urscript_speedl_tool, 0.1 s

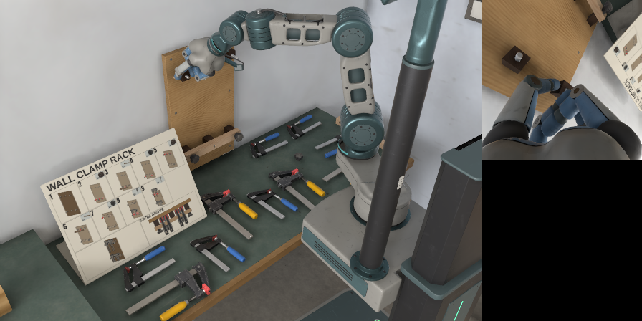R -155 696 1320, -57 71 42, -68 -11 -73, 25, tips 0 -17 158, -23 0 95, 0 27 162, 16 0 124. Base. Camera 1119, 0 61 79, 100 0 0

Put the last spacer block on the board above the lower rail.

speedl(in_tool([-0.024, -0.001, 0.013, -0.02, -0.08, 0.01]), a=5)
rq_move(239)
set_thumb([0.000, 0.000, 0.000])
set_index([0.000, 0.000, 0.000])
set_middle([0.000, 0.000, 0.000])
set_ring([0.000, 0.000, 0.000])
set_base([0.000, 0.000, 0.00])
